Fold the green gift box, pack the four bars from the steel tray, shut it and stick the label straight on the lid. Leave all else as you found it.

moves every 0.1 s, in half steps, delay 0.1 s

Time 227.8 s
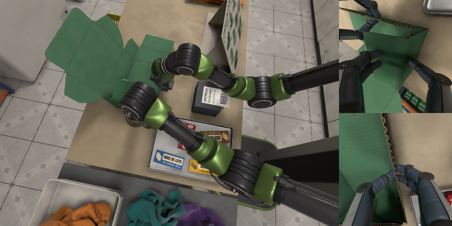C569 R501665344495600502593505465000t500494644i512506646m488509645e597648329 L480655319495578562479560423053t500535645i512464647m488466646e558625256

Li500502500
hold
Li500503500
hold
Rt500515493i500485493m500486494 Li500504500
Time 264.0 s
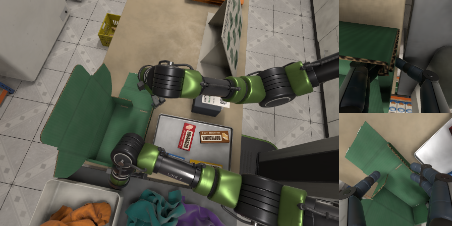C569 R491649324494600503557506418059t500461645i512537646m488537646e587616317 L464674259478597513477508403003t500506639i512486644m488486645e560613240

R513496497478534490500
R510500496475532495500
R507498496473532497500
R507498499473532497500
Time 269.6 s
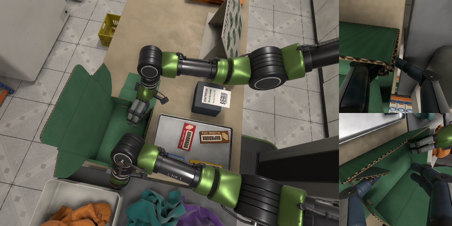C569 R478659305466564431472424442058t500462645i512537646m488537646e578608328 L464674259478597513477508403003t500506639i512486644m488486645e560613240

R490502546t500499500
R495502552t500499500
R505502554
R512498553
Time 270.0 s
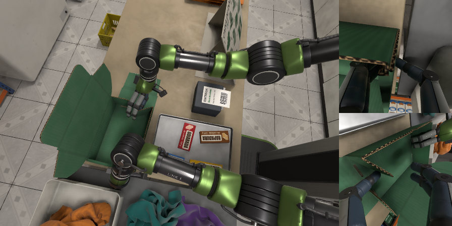C569 R477659313466564431472423442059t500461645i512537646m488537646e576605331 L464674259478597513477508403003t500506639i512486644m488486645e560613240

R522498550
R528500542
R524502527
hold
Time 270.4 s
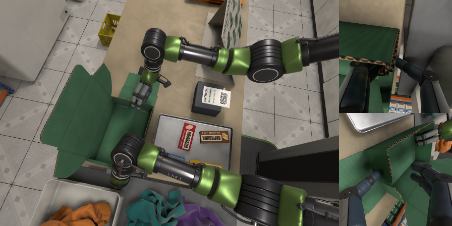C569 R481659321466564431472423442059t500461645i512537646m488537646e579608335 L464674259478597513477508403003t500506639i512486644m488486645e560613240

hold
hold
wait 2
L506520500t500492497i500511497m500511496
L506510500t500499500i500501500m500501500
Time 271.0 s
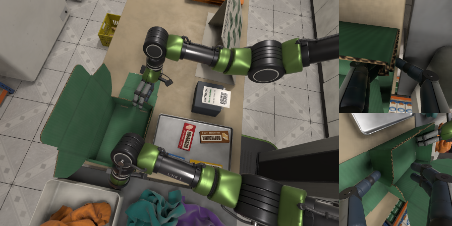C569 R482659322466564431472423442059t500461645i512537646m488537646e581610336 L464674259478597513477508403003t500506639i512486644m488486645e560613240

L504502502t500501500i500499500m500499500
L503496500
L503490500
L503486500
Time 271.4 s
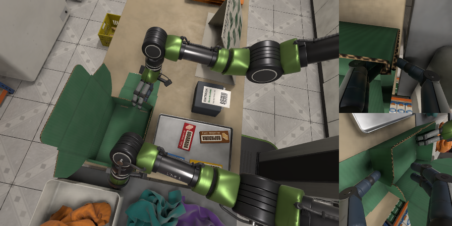C569 R481659322466565431472424442059t500461645i512537646m488537646e581610336 L464674259479597512477507403006t500508639i512485644m488484645e561614240

hold
L503492500
Lt500498499
Li500502500m500502500
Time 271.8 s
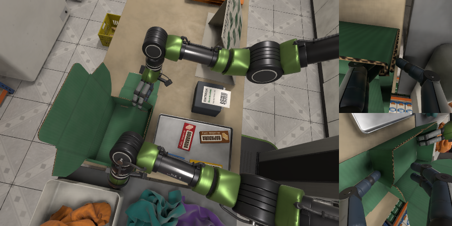C569 R482659322466564431472424442059t500461645i512537646m488537646e581611336 L464673259479597512477507403007t500508639i512484644m488484645e561614240

L503498500
L503500500
L503504500t500497499m500502499
L502510499i500502499
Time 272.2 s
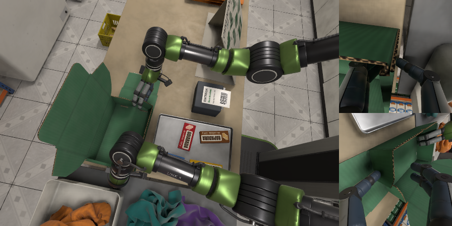C569 R482659322466564431472424442059t500461645i512537646m488537646e581611336 L464673259479597512477507403007t500508639i512485645m488484646e561614240

hold
Lt500497498m500502499
hold
Lt500497498
Li500503499
Lt500501499i500498499m500498499
L504498499t500513503i500490501m500490500
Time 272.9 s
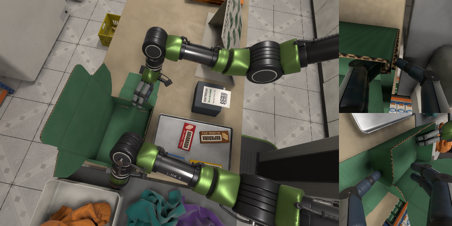C569 R482659322466564431472424442059t500461645i512537646m488537646e581611336 L464674259479597512477507403006t500508639i512485644m488484645e561613240

Lt500520505i500487501m500487500
L504496499t500518505i500490502m500490501
L503494497t500510503m500495501
Lt500504502m500499501
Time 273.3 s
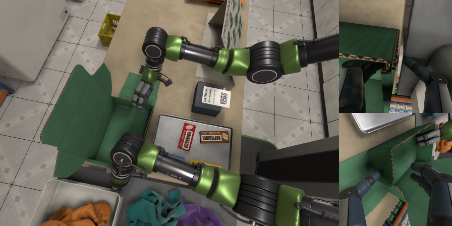C569 R482659322466564431472424442059t500461645i512537646m488537646e581611336 L464674259479597512477507403037t500526644i512473646m488473645e561614240

hold
L503498500
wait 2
L504470499
L504442499
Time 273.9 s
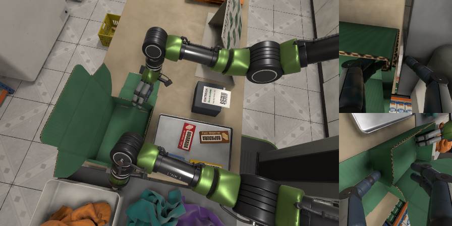C569 R482659322466564431472424442059t500461645i512537646m488537646e581611336 L464673259479597512477507403040t500529645i512472646m488472646e561614240

L503418497
L500416500
L498428510504500499500
L499446520507500499500
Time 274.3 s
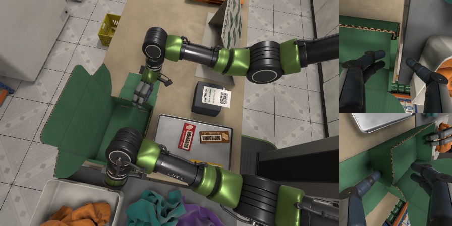C569 R482659322466564431472424442059t500461645i512537646m488537646e581611336 L464660259479597512477507403040t500529645i512472646m488472646e561614240

L498456525510500499500
L497462527511500501500
L498474534
L497492537
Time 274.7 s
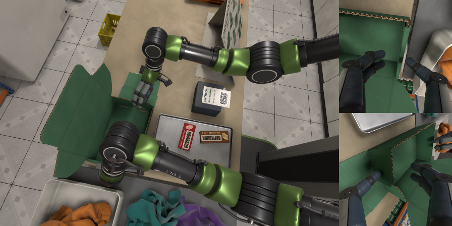C569 R482659322466564431472424442059t500461645i512537646m488537646e581610336 L463652263479596518477513403040t500529645i512472646m488472646e559612241

L499508530
L500518516
L501522502
L502526499
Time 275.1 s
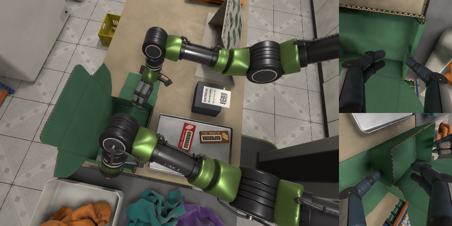C569 R482659322466564431472424442059t500461645i512537646m488537646e581611336 L462653268479596518477514404039t500528645i512472646m488472646e558610243

L503534497
L504542499t500503501
L506546500t500504502
L505548503t500506503
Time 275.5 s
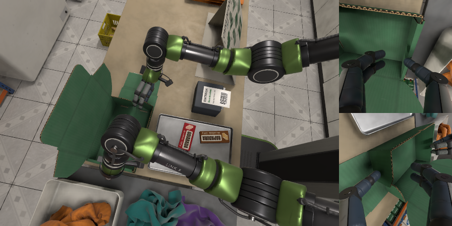C569 R482659322466564431472423442059t500461645i512537646m488537646e581610336 L462654267477596517477512403035t500525643i512472646m488472646e558609243

L505548503t500508504
Lt500509505
Lt500510505
Lt500511505
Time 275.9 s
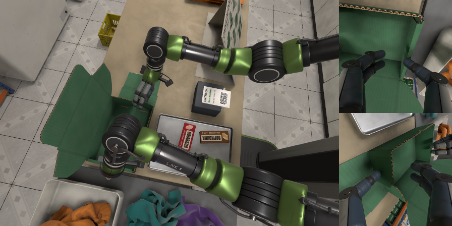C569 R483659322466564431472423442059t500461645i512537646m488537646e581610336 L462655267476596516478511403034t500524643i512472646m488472646e558609243

L507548505t500513506
L507544505t500514506
L505524503t500515506
R496502501 L504502502t500515505
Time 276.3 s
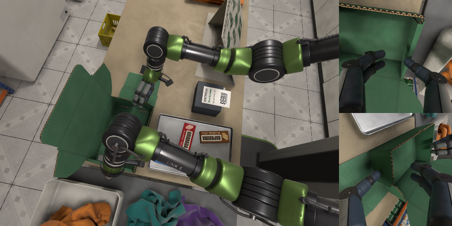C569 R483659322466564431472423442059t500461645i512537646m488537646e581610336 L462654268476596516478510403036t500526644i512472646m488472646e558609244

R499500511500510500500 L503484500t500514504
R504498520500522500500 L504470499506504498500
R511496522500528500500 L510470499503516500500
R519494518498526501500 L521476503500532503500t500496498
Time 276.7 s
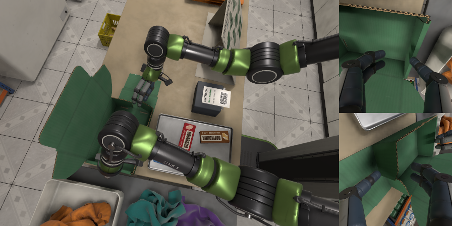C569 R482660325461565434467424444059t500461645i512537646m488537646e583612336 L462651268479596518476513404050t500539649i512472646m488472646e558609244

R520496517498524501500 L525488505497540503500t500491497
R517500517498524501500 L525498507495544504500t500491497
R516502518500524500500 L521500509495544504500
R516502518500524500500 L519502510494544505500
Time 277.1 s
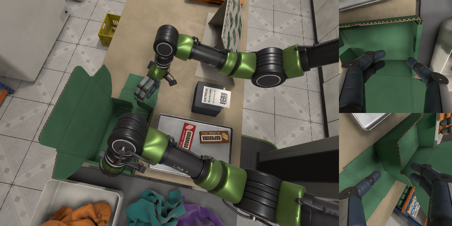C569 R484659328451564441459423451059t500461645i512537646m488537646e589618336 L466649269482596521453510412042t500531646i512472646m488472646e562614242

R517502520500524500500 L519498510494544505500
R519502518498524501500 L521496509494544505500
R519504516498524501500 L521496509495544504500
R517502514498524501500 L519496510495544504500
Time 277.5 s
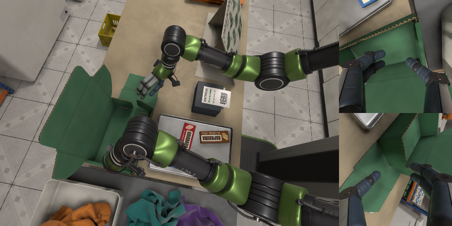C569 R487660332442564449452423458059t500461645i512537646m488537646e594622336 L469649271485597521431505428041t500530646i512472646m488472646e566618241

R516504513500524500500 L521498509494544502500
R516504513500524500500 L519498507494544505500
R516506513500524500500 L522500507494544505500
R519504513498526501500 L525502507495542504500
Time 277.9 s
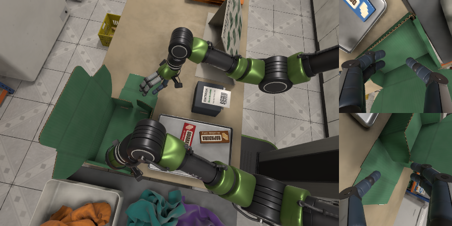C569 R489660335435563458447423466059t500461645i512537646m488537646e599626335 L473649273489597521414501450041t500530646i512472646m488472646e570621239

R519504516500526503500 L528504511495542504500
R520504517500526503500 L526504512495544504500
R520506520500526503500 L526504512495544504500
R520508520500526500500 L525504510495544504500
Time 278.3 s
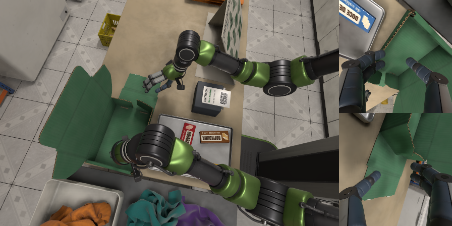C569 R492661338428562469443422475059t500461645i512537646m488537646e605629334 L477649275492598520403498475041t500530646i512472646m488472646e574624237

R520506520500526500500 L526504509494542505500
R520506520500528500500 L528504511494542505500
R520506520498528501500 L529504512494542502500
R519508516500526503500 L526506512495540504500
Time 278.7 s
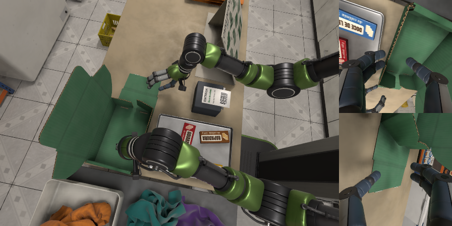C569 R496663342424562482439422485059t500461645i512537646m488537646e610632333 L482650277495598518400494502041t500530646i512472646m488472646e577627236

R515508514501522502500 L518518508497528503500
R511508509500520500500 L510530505
R508508509500518500500 L503538503
R508510509500516500500 L501544502
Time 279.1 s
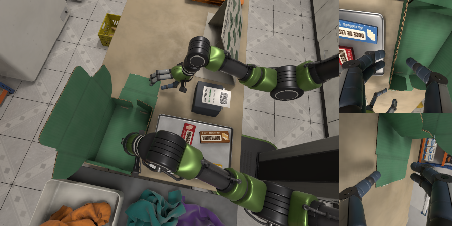C569 R498664345422562492438421494059t500461645i512537646m488537646e614633332 L484654279496599517402493517041t500530646i512472646m488472646e580628235

R505510506 L501554502
R501510502 L500558503
R500506500 L500542503500500500500
hold
